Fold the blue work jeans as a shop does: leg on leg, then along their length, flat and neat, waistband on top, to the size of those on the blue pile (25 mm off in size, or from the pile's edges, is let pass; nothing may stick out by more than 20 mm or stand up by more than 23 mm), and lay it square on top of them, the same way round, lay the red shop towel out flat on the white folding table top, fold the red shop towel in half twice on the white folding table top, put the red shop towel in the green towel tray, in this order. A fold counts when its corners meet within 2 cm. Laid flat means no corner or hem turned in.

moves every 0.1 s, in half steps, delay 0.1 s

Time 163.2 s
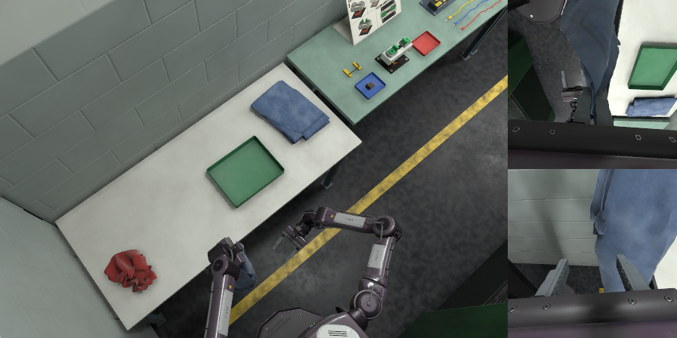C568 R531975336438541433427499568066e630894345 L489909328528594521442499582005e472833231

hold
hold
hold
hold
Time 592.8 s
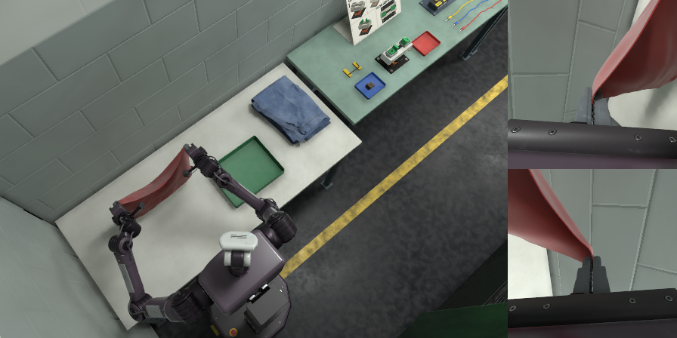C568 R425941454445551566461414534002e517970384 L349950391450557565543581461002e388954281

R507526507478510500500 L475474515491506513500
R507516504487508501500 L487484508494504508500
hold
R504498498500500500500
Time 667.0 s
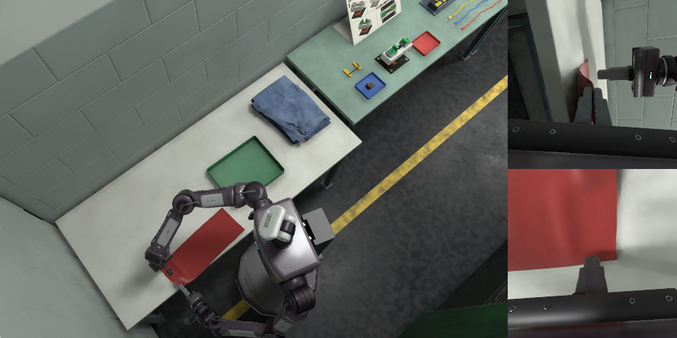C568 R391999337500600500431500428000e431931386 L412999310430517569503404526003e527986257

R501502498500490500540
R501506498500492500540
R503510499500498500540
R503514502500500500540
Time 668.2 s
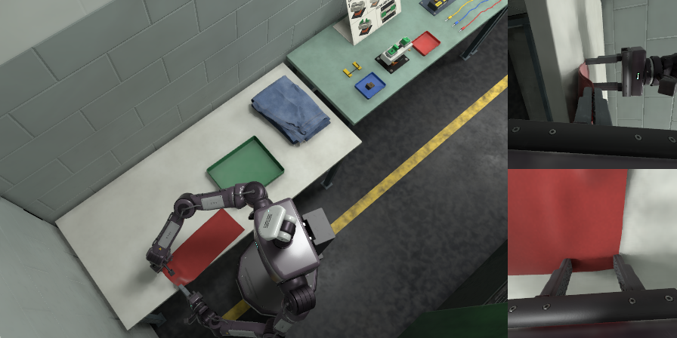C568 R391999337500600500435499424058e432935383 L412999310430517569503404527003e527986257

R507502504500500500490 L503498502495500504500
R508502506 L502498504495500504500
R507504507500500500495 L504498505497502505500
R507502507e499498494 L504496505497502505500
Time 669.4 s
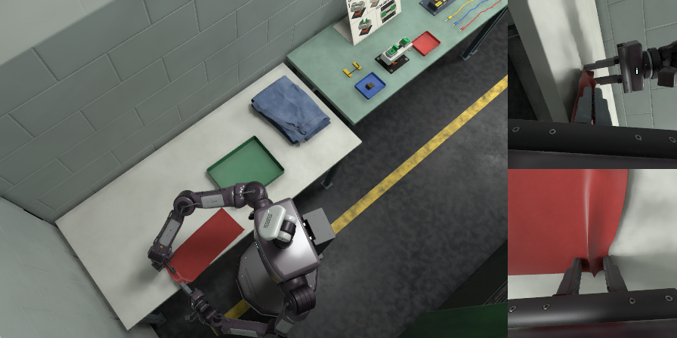C568 R393999339500600499435499424026e431933385 L413999312430517569512407535003e529986256

R507504507501500498495 L505496503497502505500
R507504507 L504496505497502505500
R507504507502500501495 L502496504495500504500
R509504508 L505498503495500504500
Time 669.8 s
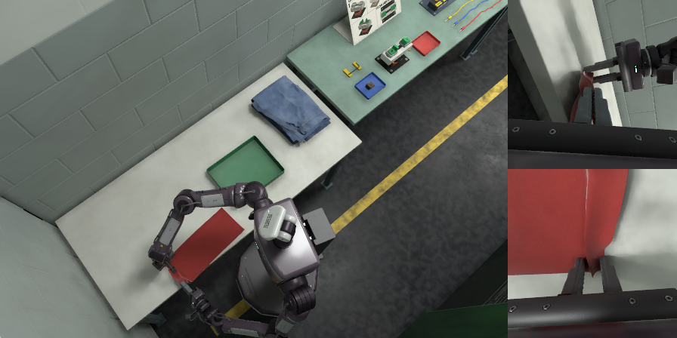C568 R393999339499600499435499424016e431933387 L414999313430517569515409538003e530987256

R509504508501500498495 L505496506497502505500
R509504508 L504496505497502505500
R507504507500500500496 L503496502495500504500
R507504507 L505496503495500504500
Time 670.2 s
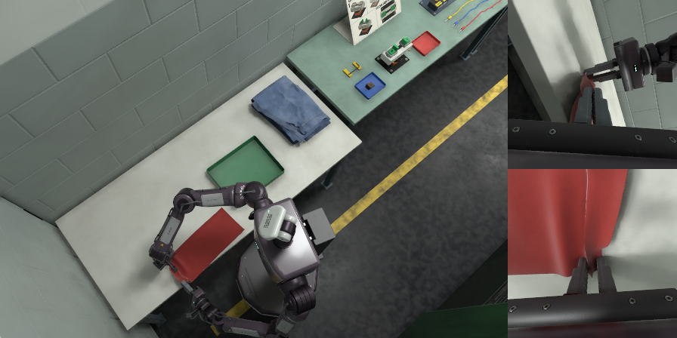C568 R394999340500600499435499424009e431933388 L415999314430517569518410541003e530987256

R508504506503500499497 L507498504496502507500
R509504508 L505498503496502507500
R507504507 L503496502
R505504506 L504496505497500501500
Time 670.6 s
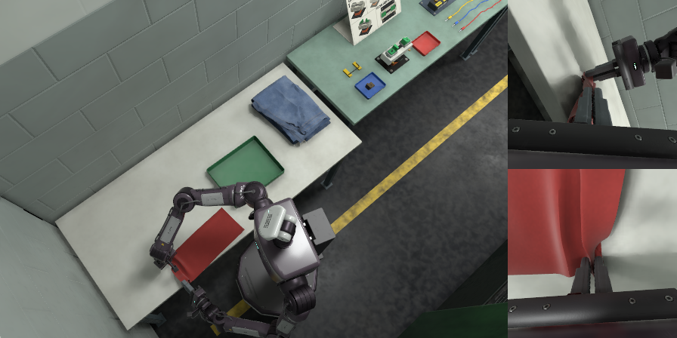C568 R395999341500600500435500424005e431932389 L415999315430517569522413543003e531987255

L503498502
R504504505500500500508 L503500499499500502500
R504504505500500500490
hold
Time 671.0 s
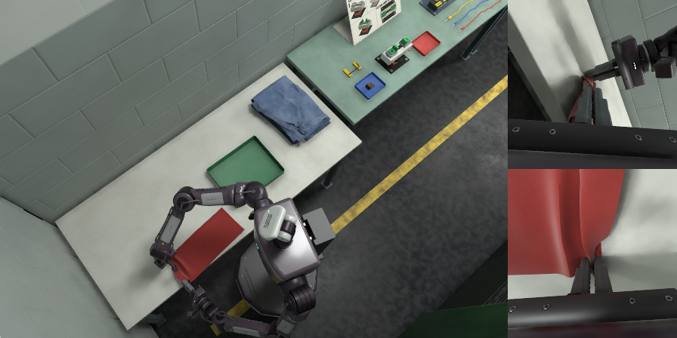C568 R395999341500600499435499424005e431932389 L416999315430517569522413544003e531987255

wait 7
L502498501
hold
hold
R505498506 L502492501498502503500
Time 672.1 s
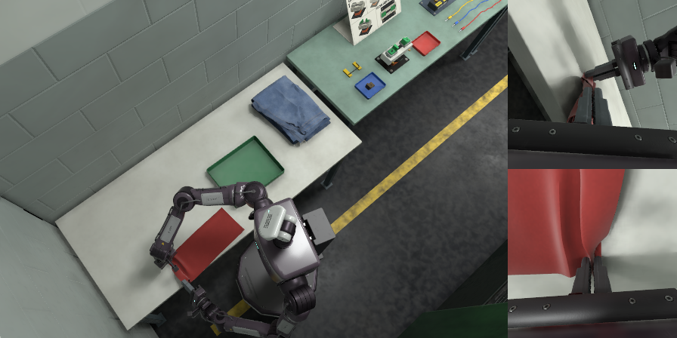C568 R395999341500600499435499424004e431932389 L416999315430517569522413544003e531987255

R505490506 L503486502494502505500
R504482505 L505482503493502507500
R505478503 L507482504492502509500
R506480502 L505484506492502509500
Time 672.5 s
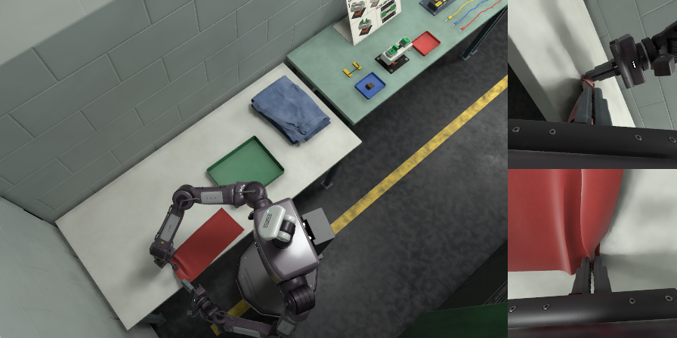C568 R396999342500600500435499424004e431930392 L416999316430517569528417548003e533986253

R503482502 L504488505493502507500
R502488501 L503492502
L502496501
R503498499
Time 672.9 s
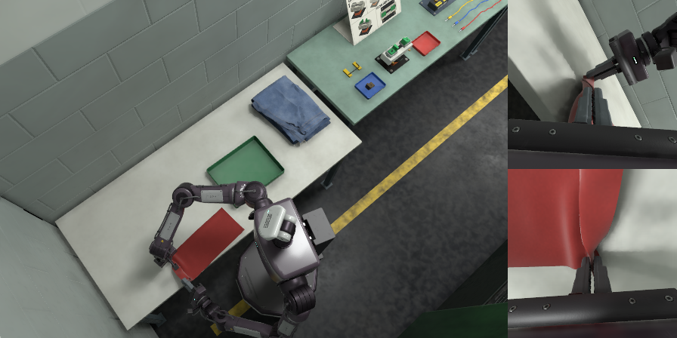C568 R396999343500600500435500424004e430929393 L416999316430517569530419551003e533986253

hold
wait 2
R505490503500502500500 L505490503492502509500
R507482504 L508480506484504516500
R508478506 L511476505483504518500
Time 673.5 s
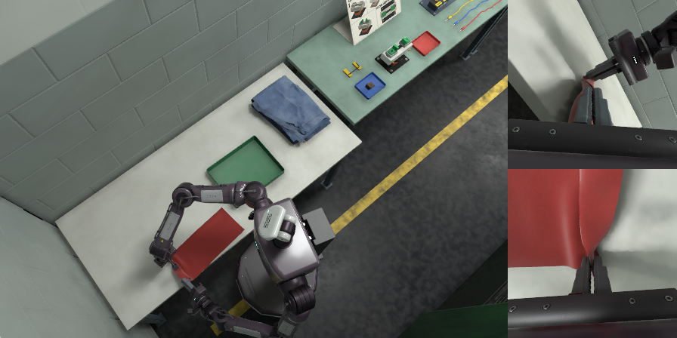C568 R396999343500600500435500424004e430928393 L416999317430517569533421552003e533986252

R508478506500502500500 L511476505482504519500
R508478506 L511476505482504519500
R507480507 L511476505483504518500
R510476510500502500500 L512474511483504518500
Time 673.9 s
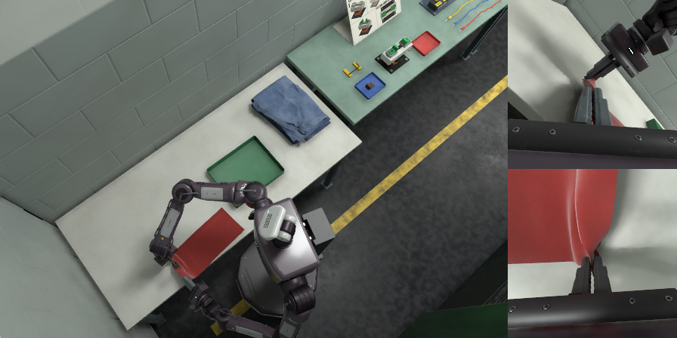C568 R398999344500600499434499425004e430926397 L418999318430517569545435561003e536985249

R513472513 L514472515484504516500
R516472516 L519472515484504516500
R517472514 L522472515484504516500
R517472514e501480513 L520470516485504514500e504492483
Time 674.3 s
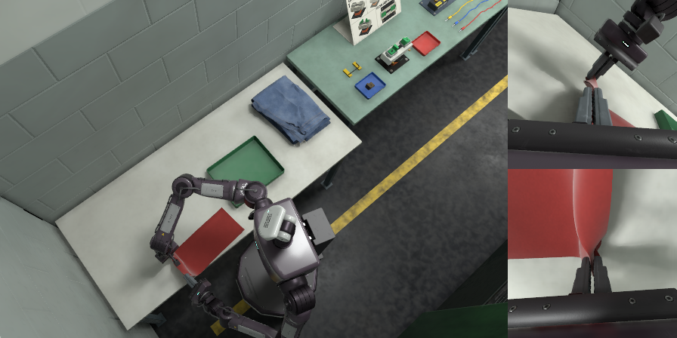C568 R400999346500600499433499425004e431922402 L421999321430517569554449567003e538983247

R516472516 L520470516487504513500
R516472516500502500500 L520472516488504514500
R518472517500504500500 L519474515488502514500
R518472517 L519472518490502510500
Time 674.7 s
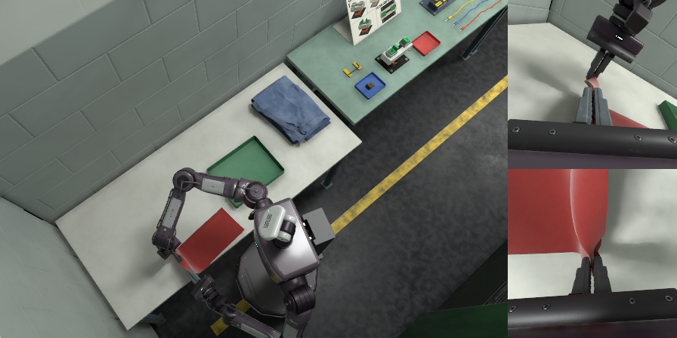C568 R403999350500600499433499426004e432918407 L425999324430517570561462570003e540982243

R518472517 L522468517492502509500
R519472515 L522470515492502509500
R519472515 L520472513492502509500
R519474515 L517474514493502507500
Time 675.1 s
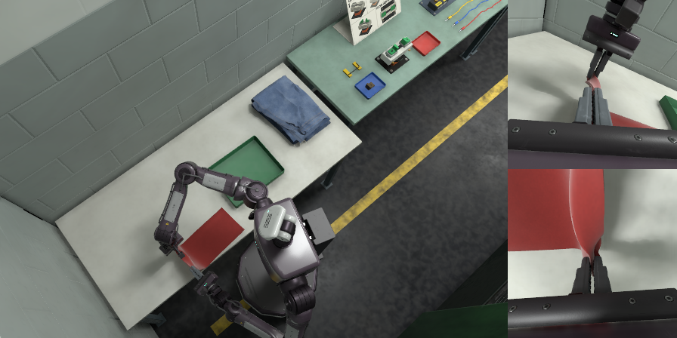C568 R407999353500600499432499426004e434915413 L429999328430517569564472572003e543981242

R517474514503502499500 L517476514494502505500
R517476514503504499500 L517476514496502507500
R517478514 L519478515494502508500
R519480515500502500500 L519480518493502507500
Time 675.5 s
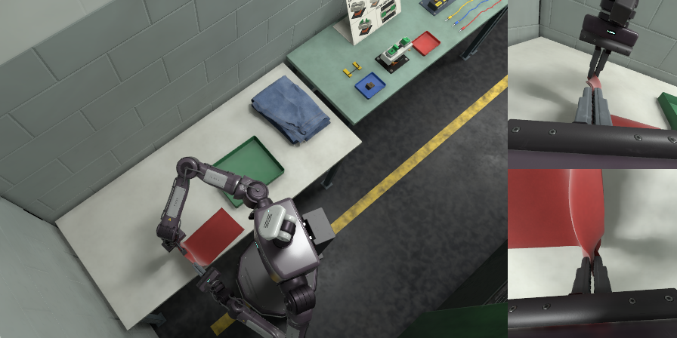C568 R410999357500600500431500427004e436912418 L433999331430517569566479572003e544980241

R520480516 L519482518493502507500
R520482516500502500500 L521482519494502505500
R519484515 L524482518494502505500
R518486517500502500500 L524484518494500508500
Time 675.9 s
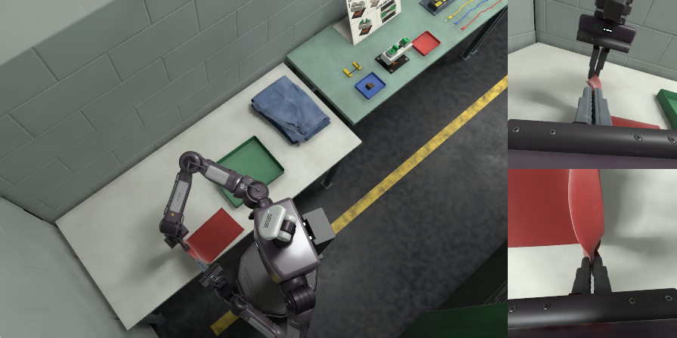C568 R414999360500600500430500428004e438911423 L437999336430517570568486572003e545980241

R519486518 L524484521494500508500
R523488520e512492518 L525486520494502505500
R524490521 L525488520494502505500
R523492520 L524490518496502507500
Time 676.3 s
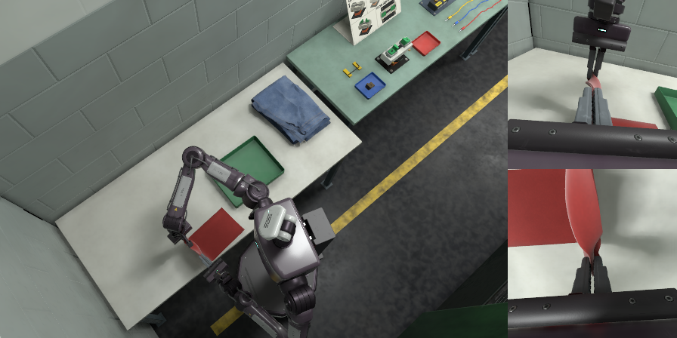C568 R418999365500600499430499429004e442910430 L442995341430517569569493572003e547981241

R523494520 L524492521496502507500
R523496520 L525492524494502505500e499502504
R522496517 L521492522495500504500
R515498510 L514494512498500503500
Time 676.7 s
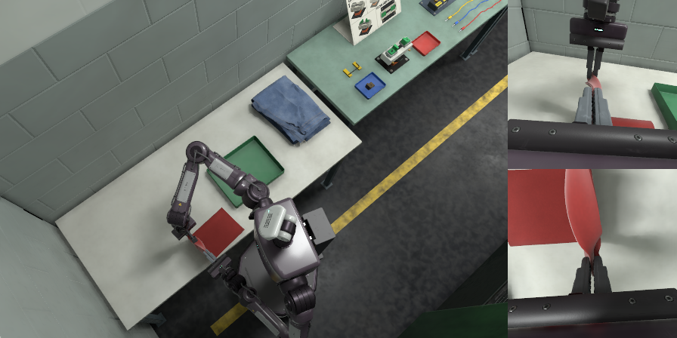C568 R423999370500600499430499429004e446910435 L447994346430517569570499571003e548982243

L508498503
hold
R501498498
hold
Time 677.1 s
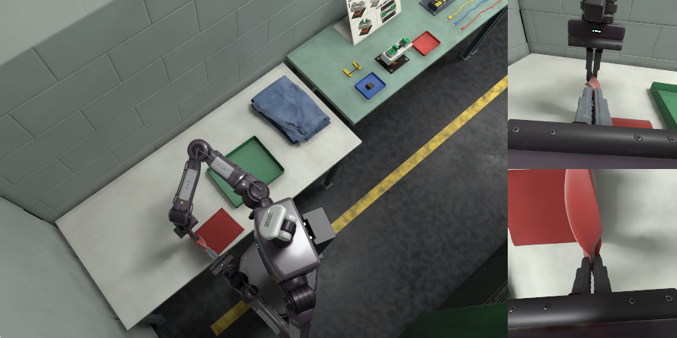C568 R424999370500600500430500429004e446911435 L448994347430517569570500571003e549982243

hold
hold
hold
hold
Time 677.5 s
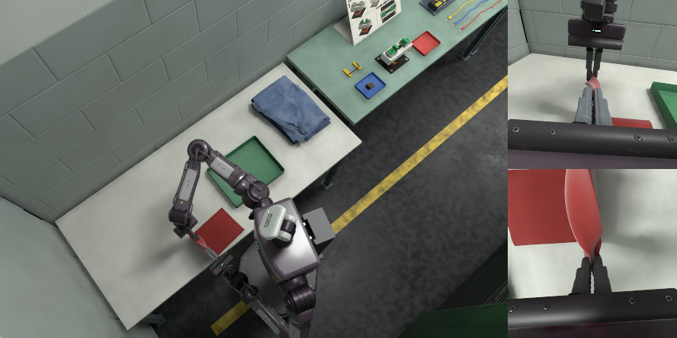C568 R424999370500600500430500429004e446910436 L448994347430517569570500571003e549982243

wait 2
R512500508 L513498509497502505500
R519500518 L524498518492502509500
R524502521 L528500524490502510500
R524502521 L526504525490502510500
